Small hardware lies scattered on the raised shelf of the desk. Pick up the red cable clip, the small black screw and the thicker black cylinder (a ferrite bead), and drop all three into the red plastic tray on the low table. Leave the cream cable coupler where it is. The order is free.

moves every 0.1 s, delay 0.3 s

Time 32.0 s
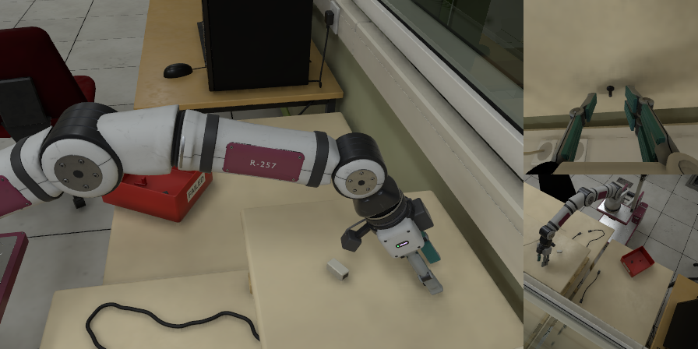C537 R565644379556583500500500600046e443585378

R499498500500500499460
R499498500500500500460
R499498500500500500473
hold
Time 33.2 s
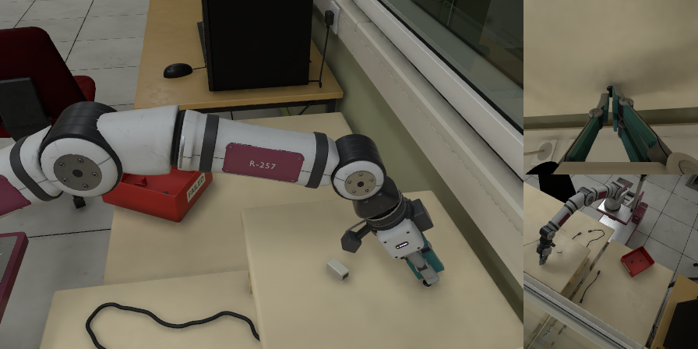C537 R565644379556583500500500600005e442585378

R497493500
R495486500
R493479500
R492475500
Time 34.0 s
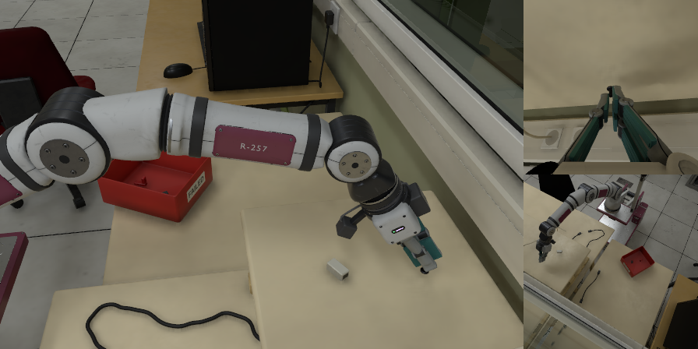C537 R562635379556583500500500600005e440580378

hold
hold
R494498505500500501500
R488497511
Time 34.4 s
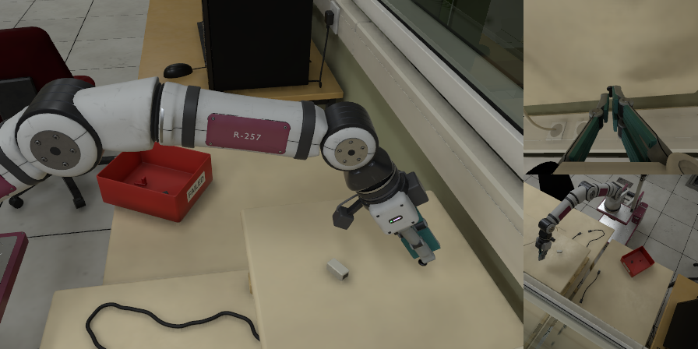C537 R560631379556583500500500600005e438576378

R480496520500500502500
R471497528500500504500
R464497534500500504500
R460497537500500505500
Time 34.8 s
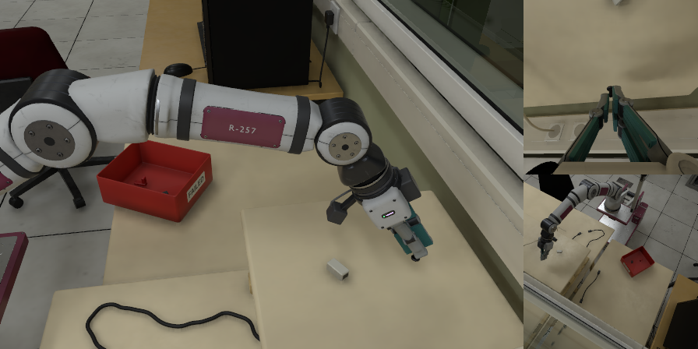C537 R557631382555583500500500600005e436574379

R459496538500500505500
R460496538500500506500
R461496538500500506500
R462497538500500505500
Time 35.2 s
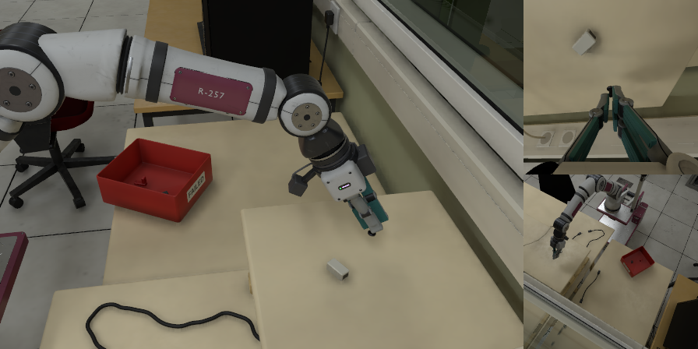C537 R542631397550586500499500600005e426562386

R462497538500500505500
R460496539500500505500
R461496538500500505500e482489511
R462496538500500505500
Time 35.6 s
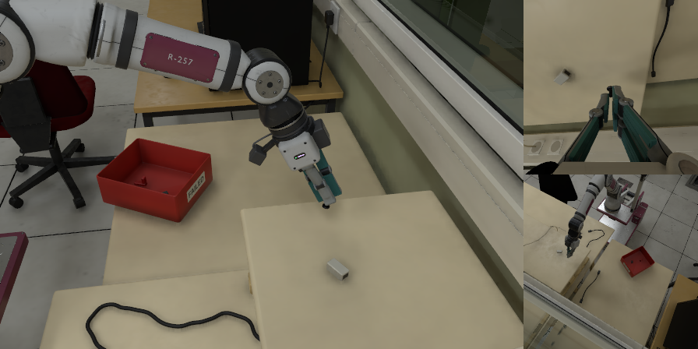C537 R525630413544590500499500600005e416553393

R462497538500500505500
R461497539500500505500
R460496539500500505500
R460496539501500505500
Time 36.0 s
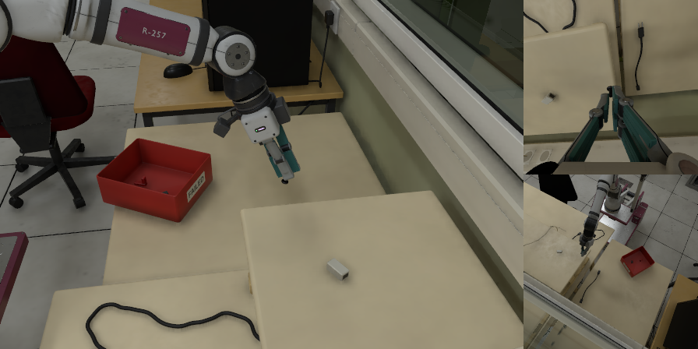C537 R508629430538593500499501600005e407547399

R461497537501500505500
R461499537500500506500
R462503537500500506500
R463506537500500505500
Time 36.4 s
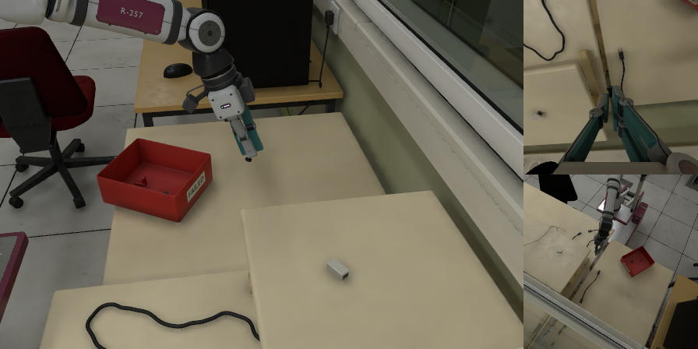C537 R490629447531595500500500600005e399544404

R463510536500500505500
R462513536500500505500
R463517534501500505500
R464521534501500505500
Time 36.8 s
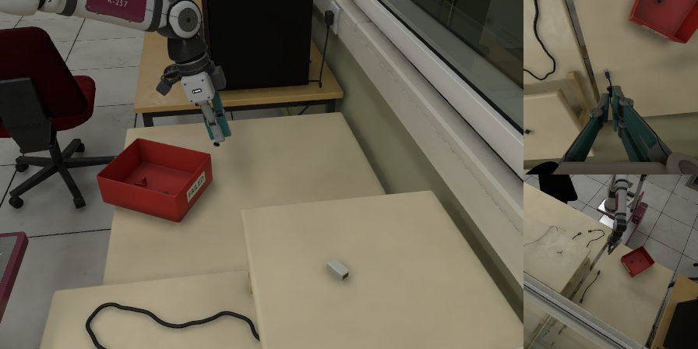C537 R474631463524597500500501600005e395544410

R466524533501500505500
R466528532500499505500
R468529529500500505500
R468532529501500505500
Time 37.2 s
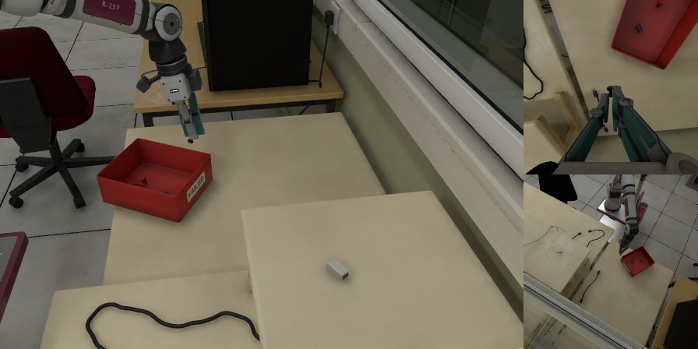C537 R458640478516599500500500600005e393546417

R470533529501500504500
R471534528500500504500
R471535529501500505500
R472534527501500505500
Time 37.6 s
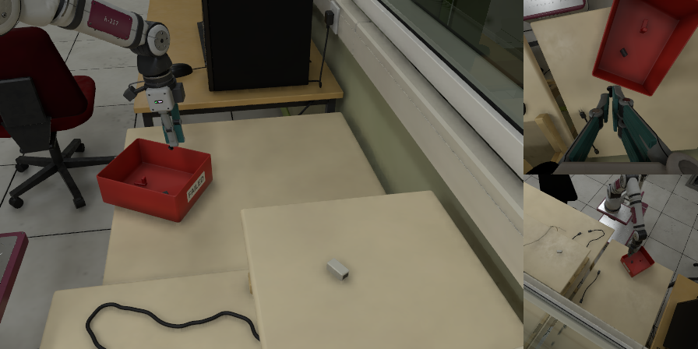C537 R444655491509600500499500600005e394551426

R474537524501500504500
R478540521501500503500
R485540513
R491536506
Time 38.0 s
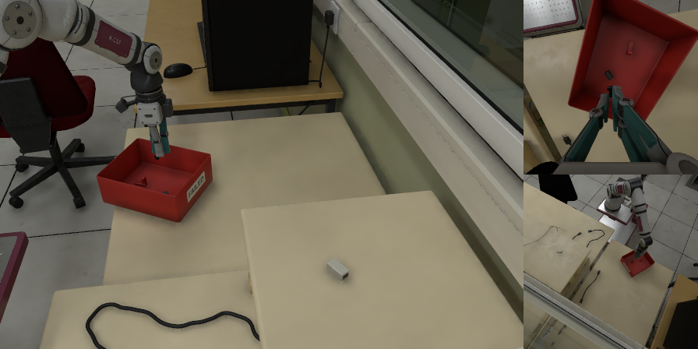C537 R431671504502600499500501600005e395560438

R495529502
R498523500
R499515499
R499508499500500500540
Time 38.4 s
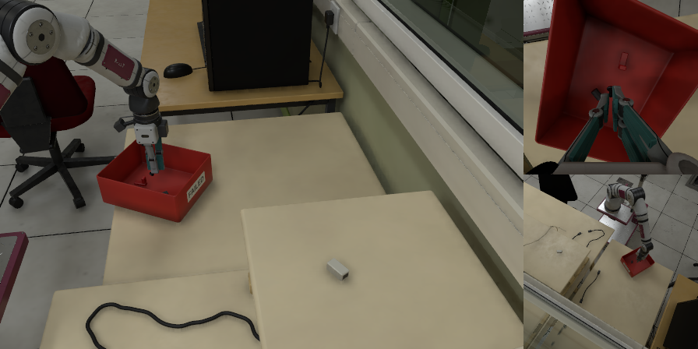C537 R425689509500600500500500600005e396571447

R499502499
hold
hold
R500498499
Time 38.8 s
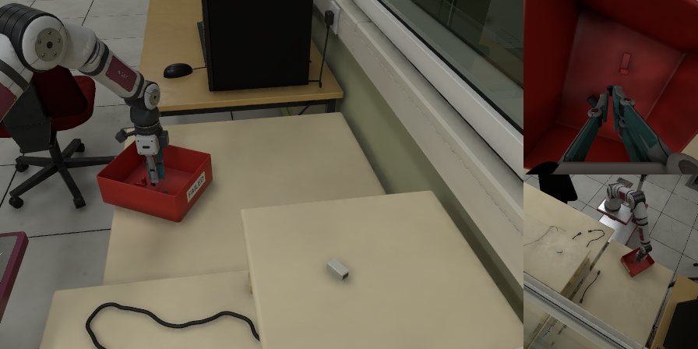C537 R425695509500600500500500600015e397575450

hold
hold
hold
hold
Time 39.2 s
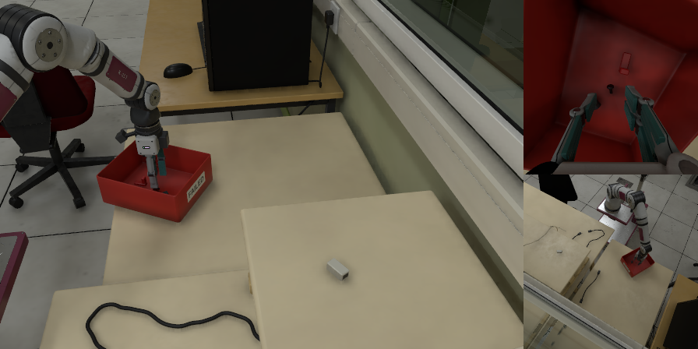C537 R425696509500600500500500600046e397575450

hold
hold
hold
R500492498
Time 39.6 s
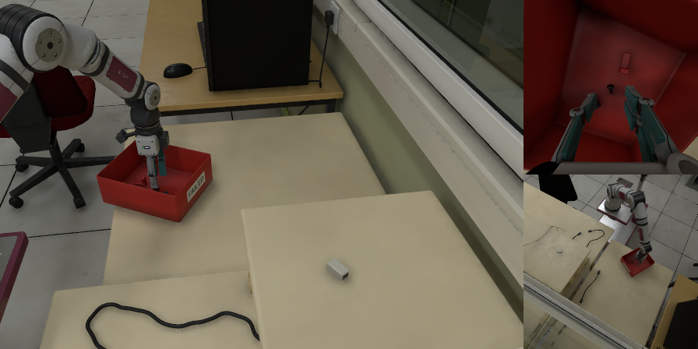C537 R425696509500600500500500600046e397575450

R499486498
R499475498
R499465498
R499455498
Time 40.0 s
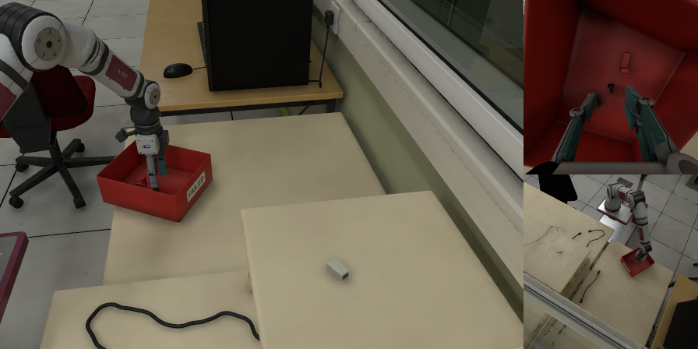C537 R426694509500600500500500600046e397575449

R497452496500500500540
R494453491500500500540
R492457486500500500540
R490463483500500500540
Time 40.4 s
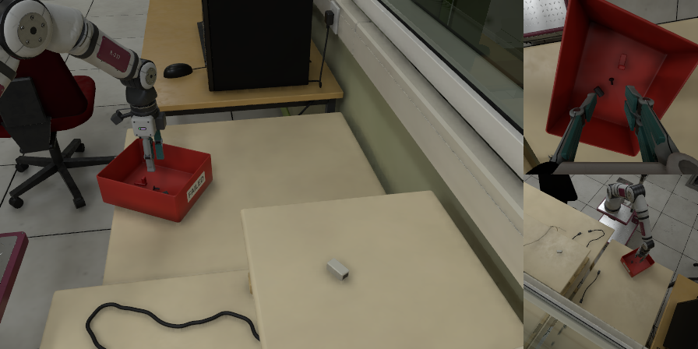C537 R425678508500600500500500600046e395567445

R490469483499500500534
R491476485
R493481489
R495487492
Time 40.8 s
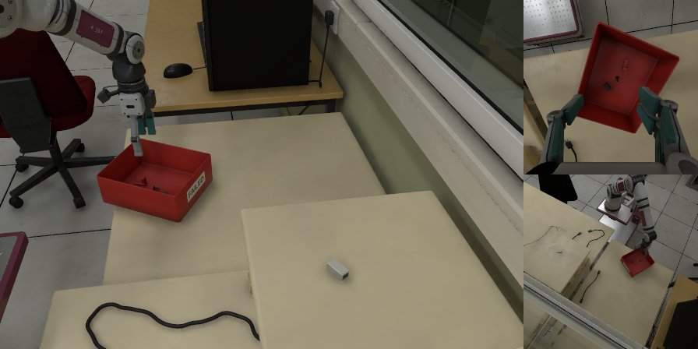C537 R422661502500600501500499600086e389556435

R497491495
R498495497
hold
R499498499
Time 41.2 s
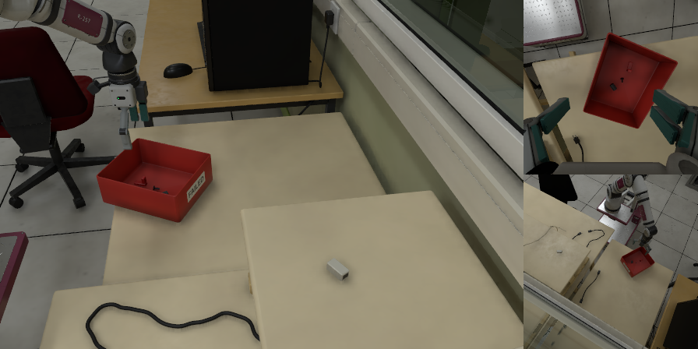C537 R420655498500600500500500600120e386550430

hold
hold
hold
hold
